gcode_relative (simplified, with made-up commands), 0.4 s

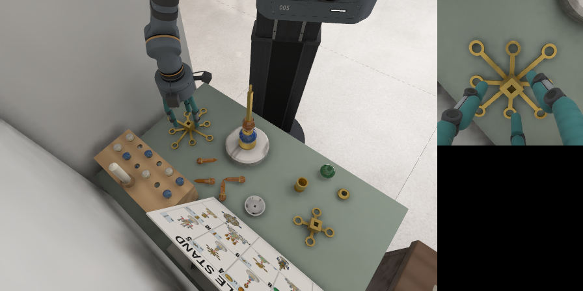R 351 -284 56, 0 0 -100, 35 94 0, 66. Base. Camera 792 -32 706, -48 -17 -86, -21 97 -7

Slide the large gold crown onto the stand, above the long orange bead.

G91 G1 X0.4 Y-0.5 Z-13.8
